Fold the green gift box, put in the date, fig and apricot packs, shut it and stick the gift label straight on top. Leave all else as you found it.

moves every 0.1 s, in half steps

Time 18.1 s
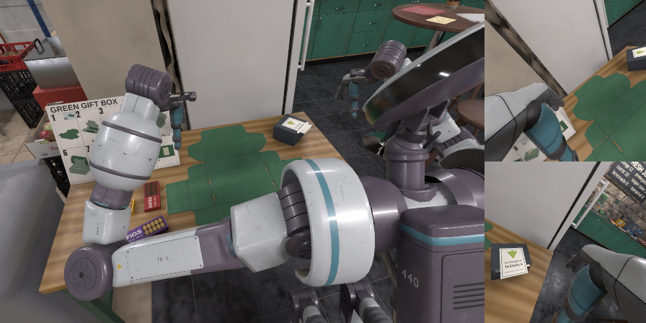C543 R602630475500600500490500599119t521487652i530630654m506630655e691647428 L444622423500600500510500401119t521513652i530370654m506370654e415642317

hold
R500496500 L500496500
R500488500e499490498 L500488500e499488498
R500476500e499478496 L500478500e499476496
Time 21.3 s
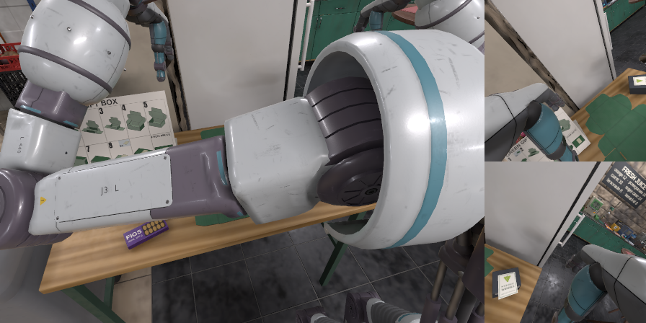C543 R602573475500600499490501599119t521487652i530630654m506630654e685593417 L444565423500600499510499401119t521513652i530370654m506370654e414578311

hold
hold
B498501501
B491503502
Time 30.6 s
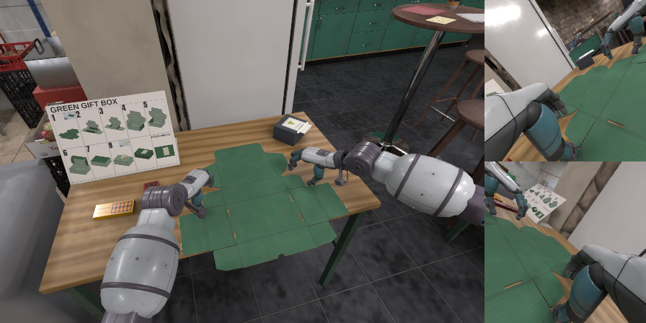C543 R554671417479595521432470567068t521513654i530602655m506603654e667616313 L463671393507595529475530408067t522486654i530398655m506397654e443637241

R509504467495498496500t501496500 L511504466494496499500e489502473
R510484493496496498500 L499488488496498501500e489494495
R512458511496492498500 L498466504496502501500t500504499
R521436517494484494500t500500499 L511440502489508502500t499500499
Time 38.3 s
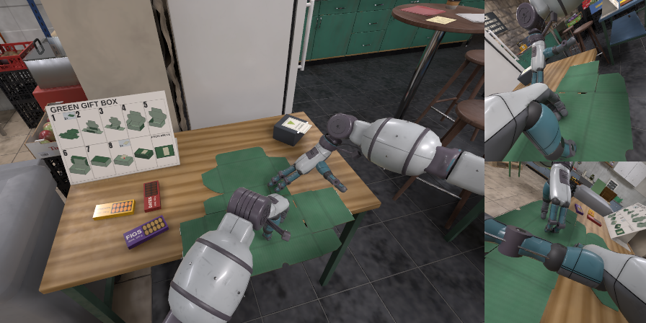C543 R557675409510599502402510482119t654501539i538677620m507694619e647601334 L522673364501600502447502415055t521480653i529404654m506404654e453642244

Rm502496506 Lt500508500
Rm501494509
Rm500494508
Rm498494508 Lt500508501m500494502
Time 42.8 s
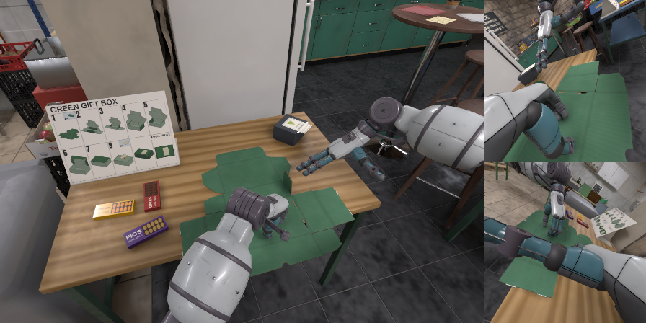C543 R580658406504600500400504494119t654501539i538677620m506690626e673594325 L521673363501600501447502415050t521476653i529406655m506405654e452642244

R502494400500524500500 L492468527500522500500t500502500i501500500m500501500
R504496388500524500500e583482441 L488482542500532500500t500502500i500499500m500499500
R504500384498524501500e581476441 L484498552500538500500
R500500386498524501500 L484504554500540500500
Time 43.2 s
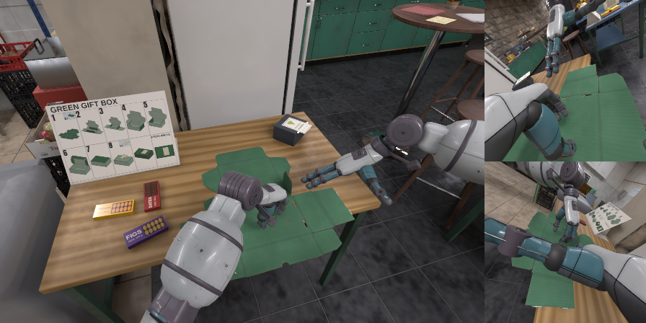C543 R581656385505600500401505511119t654501539i538677620m506690626e690591313 L519669371501600502431502428054t521479653i530405655m506404654e450635254

R502498388498526501500 L484506552499538498500
R500498389498524501500 L486516541499530498500
R498502390498524501500 L491532523500518500500
R492512392499522503500 L496544508
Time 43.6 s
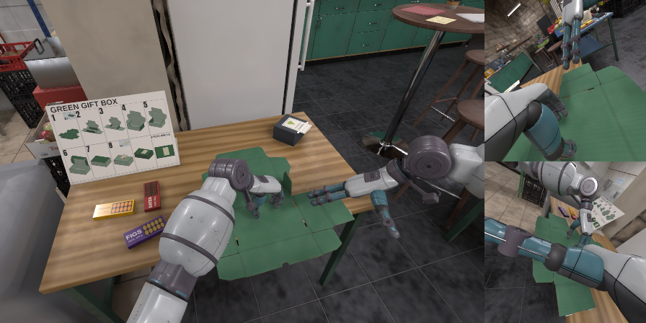C543 R581656362505600499405505529119t654501539i538677620m506690626e702586302 L516672379502600501417502444055t521480653i529404655m505404654e451630264

R488522392501520504500 L498542501
R484532395501516504500 L497538499
R481544400499514506500 L499538498
R478548406500514507500
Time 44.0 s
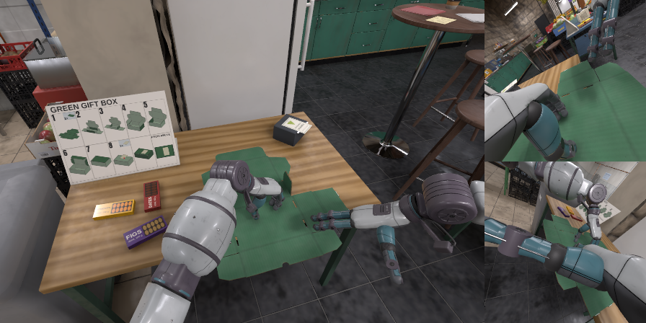C543 R578662340502600500409502542119t654501539i538677620m506690626e707588294 L516673380501600501417501445056t522480653i529404655m505404654e452630265

R476550408503514508500 Li501499500
R475550406504512507500e505538461
R474552409504512507500
R475562423503512508500
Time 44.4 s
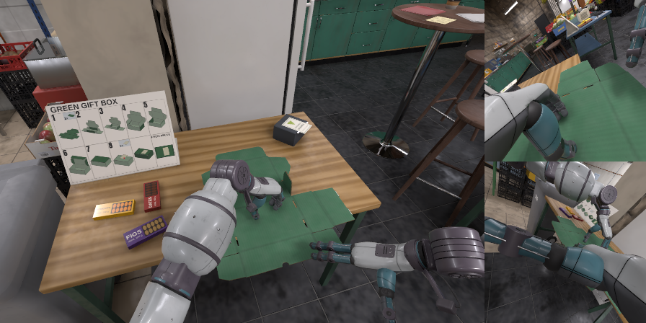C543 R573672320497600502414496550119t654501539i538677620m506690626e708596285 L516674380500600500417501445056t522481653i530404655m506404654e452630265

R475580449503510508500 Lt499499501
R478588474504508507500
R481586493503506505500 Lt498499501
R487566502502504503500
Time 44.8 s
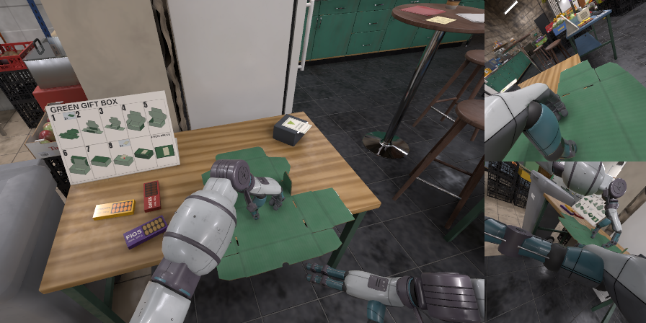C543 R569689312493600505418491556119t654501539i538677620m506690626e704610276 L516673380500600500417500444056t522480653i530404655m506404654e452630265

R493534507
R497510507501500502500
R499500506
hold
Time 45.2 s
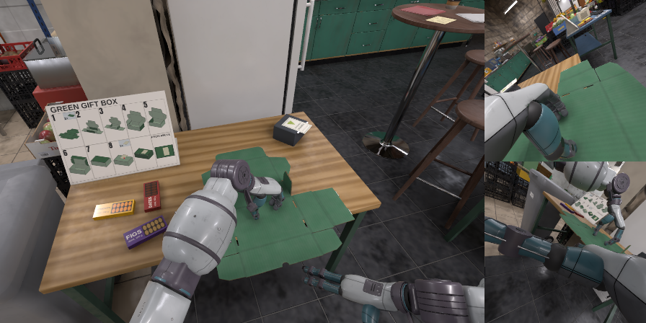C543 R568693312491599506418490556119t654501539i538677620m506690626e703612274 L516673380500600500417500444056t522480653i530404655m506404654e452630265

R491502511
R471504525500502500500
R455500533500504500500
R455488533500504500500
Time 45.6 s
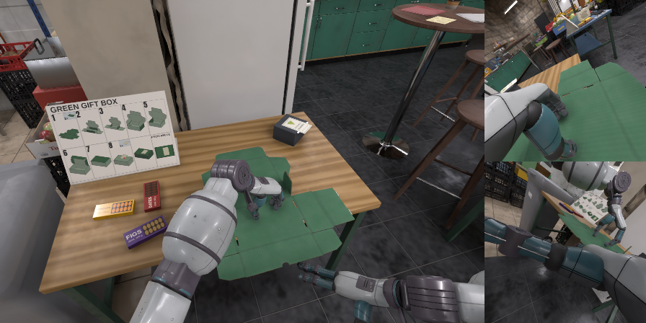C543 R563693315491599506419489557119t654501539i538677620m506690626e699616276 L516673380500600500417500444056t522480653i530404655m506404654e452630265

R466472525499504498500e475514527 Lt497499500
R481452515499504498500e490496524 Li501499500
R491436511499504498500m498503495e497488524
R492428513497506495500m497506492e495490525
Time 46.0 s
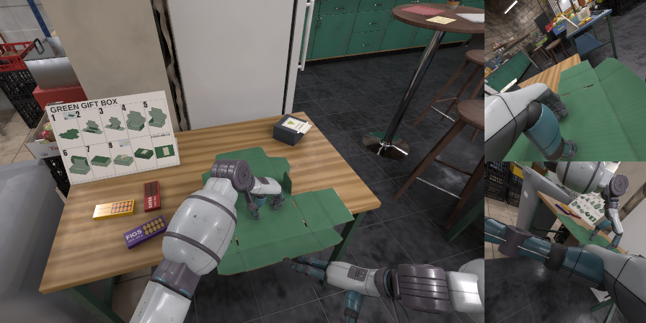C543 R558684318493600505420491560119t654501539i538677620m507686630e696617281 L516674380500600500417500444056t522480653i530404654m506404654e452630265

R486430522497508495500m497506491e485496532 Li500498500
R480436535497508495500m497508488
R480450545494508494500m498509488
R476462555493508493500m498507492 Li500499501m501500500
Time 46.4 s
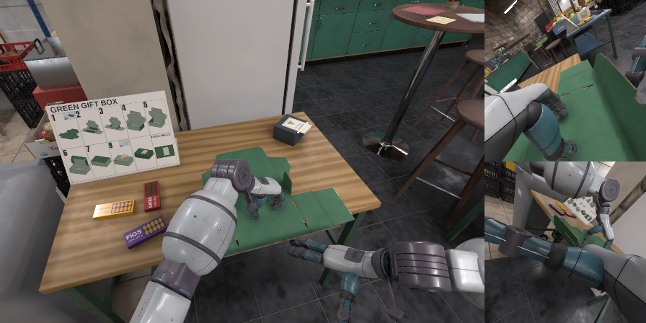C543 R556672323498600502423497564119t654501539i538677620m506690624e691617288 L516674380500600500417500444056t522480653i530404654m505404654e452630265

R477472559493508493500m499501500
R476484557493506493500m499497505
R481494554493504490500m499494508 Lt497499500
R485504549492504488500m498495506 Lm499500500
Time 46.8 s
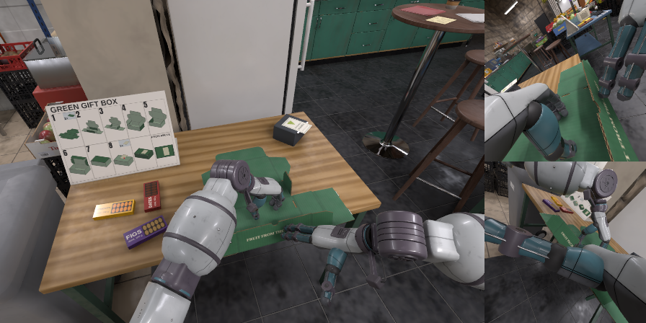C543 R552668333504600497425505566119t654501539i538677620m507687629e683619297 L516673380500600500417500444056t521480653i530404655m506404654e452630265

R491508540492502491500m497499501
R495510525494502494500m496504496
Rm495507491
Rm494510487
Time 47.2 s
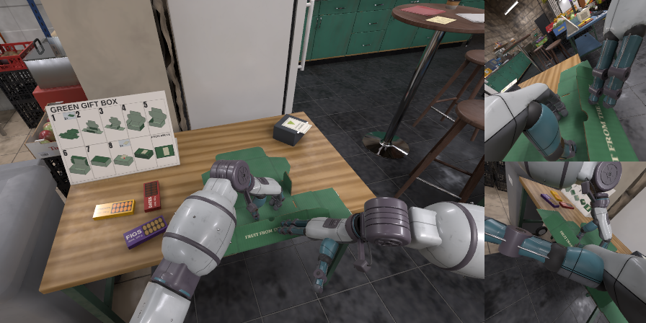C543 R551668337507600494426510566119t654501539i538677620m506689627e679619300 L516673380500600500417501444056t521480653i530404655m505404654e452630265

Rm495506492
Rm497506491 Li501498500
Rm501506491 Lt497499500
Rm504505492
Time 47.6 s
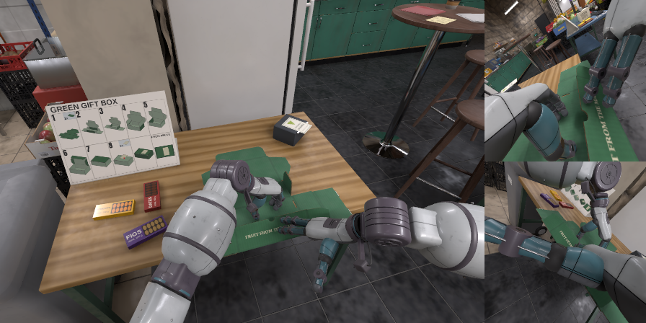C543 R551668337508600494426510567119t654501539i538677620m503694620e679619300 L516674380500600500417500444056t522480653i530404655m505404654e452630265

Rm506500499
Rm506494507
Rm504485518
hold
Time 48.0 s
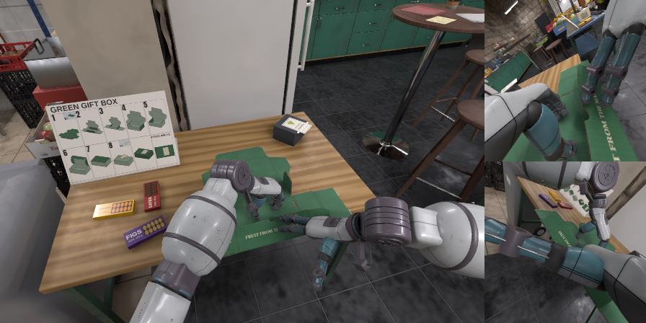C543 R550668338507600495427509567119t654501539i538677620m509696617e679619300 L516674380500600500417500444056t522480653i530404654m505404654e452630265

Rm500488515
R502512499m497488514
Rm494490511
Rm491494507
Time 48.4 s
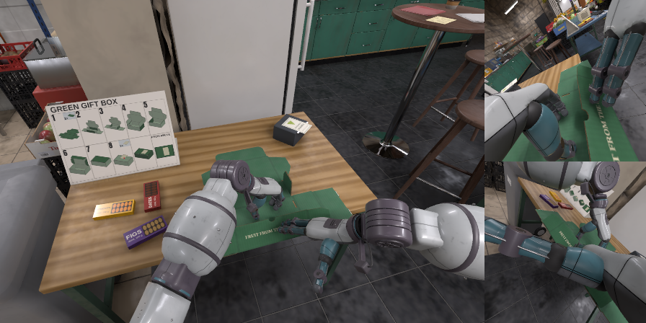C543 R551668337507600495426509567119t654501539i538677620m508684631e679619300 L516674380500600500417500444056t521480653i530404654m505404654e452630265

Rm490499501
Rm491507493 Lt496499501i500499500
Rm494513484
Rm499513484
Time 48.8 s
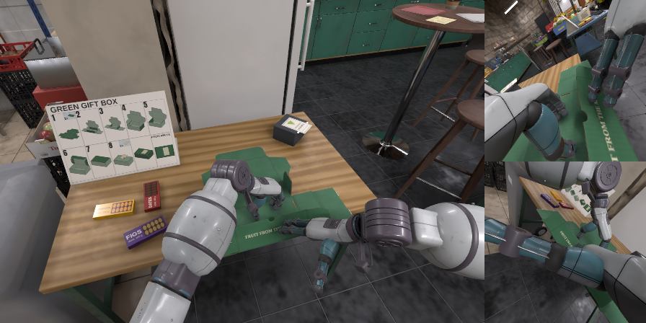C543 R551668337507600494426509567119t654501539i538677620m500689627e679619300 L516673380500600500417500444056t521480653i530404654m505404654e452630265

Rm506509488
Rm512505492 Li500499501
Rm514502496
Rm512496504
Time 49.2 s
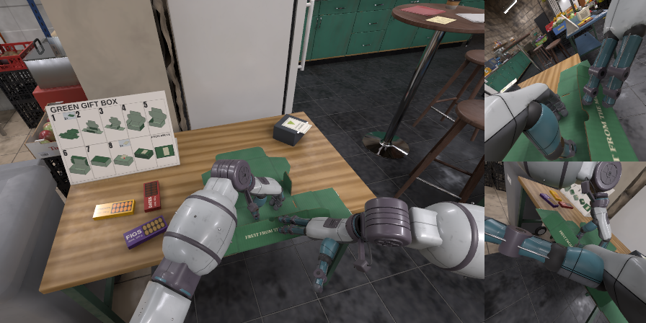C543 R551668337507600494426510567119t654501539i538677620m512698614e679619300 L516673380500600500417500444056t521480654i530404655m505404654e452630265

Rm503488515
Rm492486518
Rm484486516
R505504497499498498500m484487514 Lt497500499
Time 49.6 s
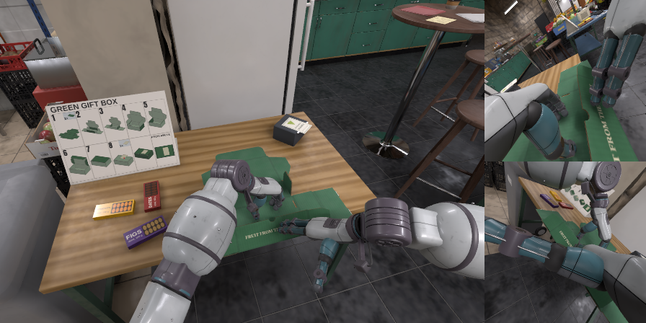C543 R551668337507600494426509567119t654501539i538677620m510685630e679619300 L516673380500600500417500444055t521480654i530404655m505404654e452630265

R519500478500496500500m484492507 Li501498500
R537502463499492503500m487502498
R557512456501486504500m494513485e575454464
R575520468502482503500m506514485e588434462
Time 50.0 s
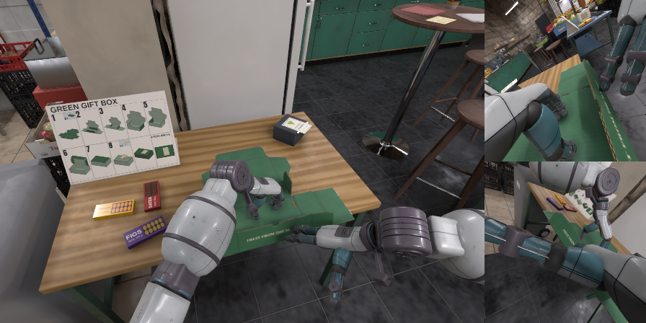C543 R557668330505600496422507562119t654501539i538677620m494685631e688614295 L516674380501600501417501444056t521480653i530404655m505404654e452630265

R588522494501480502500m516507492
R596522517497480499500m516507492 Lt497499501i500498500
R598524530496478498500m508505492
R596524534496478498500m499503495
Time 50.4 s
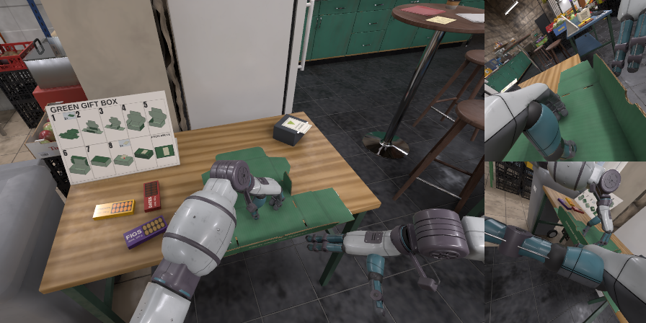C543 R576672330506600498413506549119t654501539i538677620m511692623e705597290 L516674380500600500417500444056t521480653i530404654m505404654e452630265

R590520533496480498500m495501499
R582518532496480498500m496502498
R571518530496482498500m498502498
R552514523498486497500m499500500
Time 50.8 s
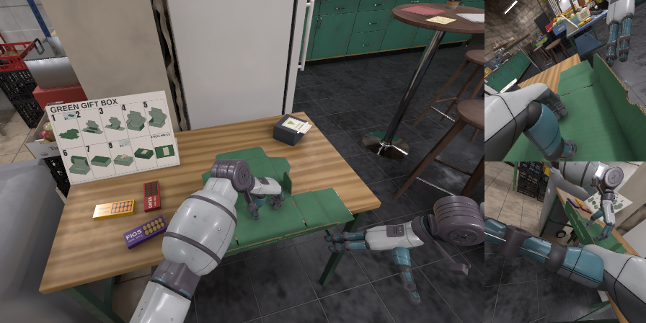C543 R593676336507600498407508536119t654501539i538677620m507693622e713584287 L516674380500600500417500444056t521480653i530404654m505404654e452630265

R526508514499494498500m500499501
Rm500498502
Rm500498502
Rm500498502 Lm501500500
Li500499501
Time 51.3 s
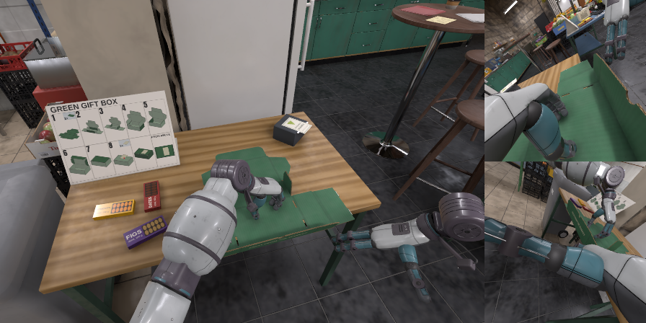C543 R597676337508600498406508533119t654501539i538677620m506690626e714582287 L516674380500600500417500444056t521480653i530404654m506404654e452630265

hold
R499504506
hold
Lm499500500
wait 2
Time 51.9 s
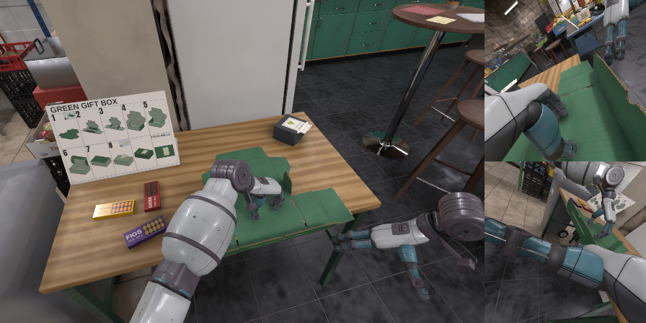C543 R597676337508600498406509533119t654501539i538677620m506689626e714582287 L516673380500600500417501444056t521480653i530404655m505404654e452630265

R505492535499494498500
R509482567498486497500 Li500498500
R502474595498480497500 Li501498500
R491478600498476497500
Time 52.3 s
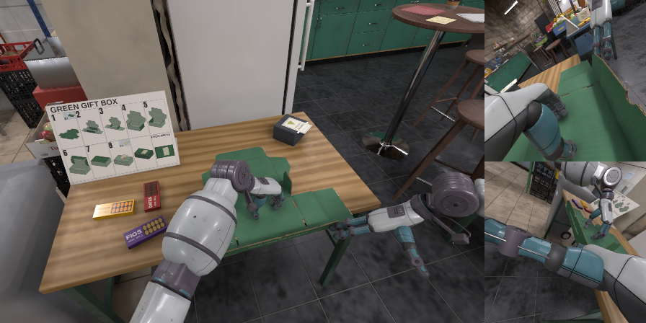C543 R598672351510599498403510523119t654501539i538677620m507689626e711583291 L516673380500600500417500444056t521480653i530404655m505404654e452630265

R475482602499472496500e446532563
R460488597498470494500m498501499 Lt497499500
R442492585498472494500m497502498
R431496569498474494500m496503497
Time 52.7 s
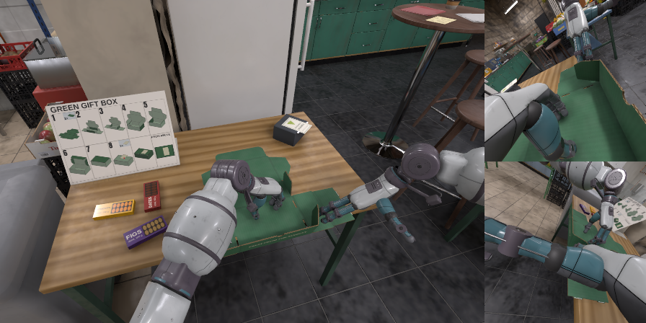C543 R589669368513599499401513502119t654501539i538677620m506690626e698590304 L516673380500600500417500444056t521480653i530404655m505404654e452630265

R427500549500474493500m496503496 Li500498500
R428502532502474492500
R436504516502478492500m501504494
R447506507503482493500i500501499m503500500
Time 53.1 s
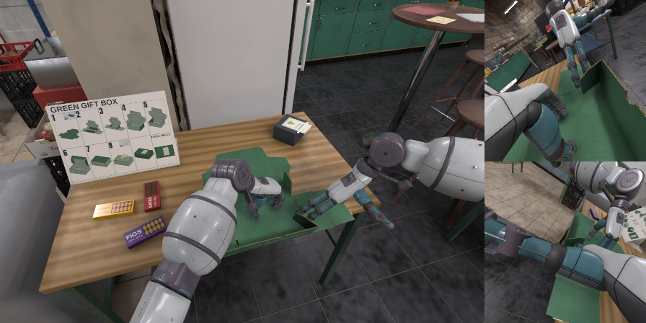C543 R576669374518598503403518485119t654501539i538676621m504693621e683597316 L516674380500600500417500444056t521480653i530404654m505404654e452630265

R457506500501484494500i500502497m503497503
R464508497501486494500i500502497m502496505 Lm501500500
R478506500i500502497
Ri501502498
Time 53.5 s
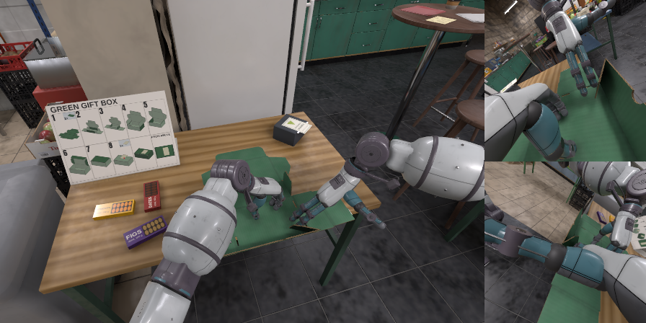C543 R570669373520598505405521478119t654501539i537678618m506690626e676599320 L516674380500600500417500444056t521480653i530404654m506404654e452630265

Ri501501500
Ri502499502
Ri502496505 Li500499501
Ri502498502
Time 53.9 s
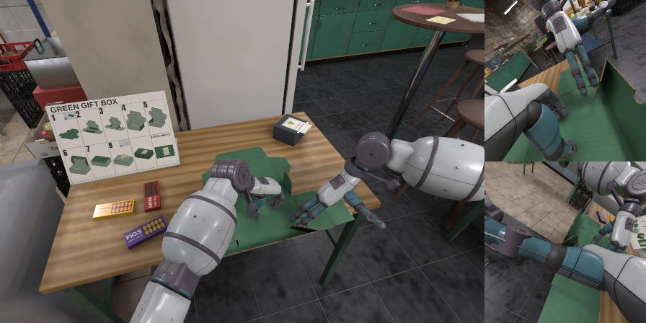C543 R570669373520598505405521478119t654501539i538677620m506689626e676599320 L516673380500600500417500444056t521480653i530404655m506404654e452630265

Ri502500499
Ri501503495
Ri500503495
Ri498502497
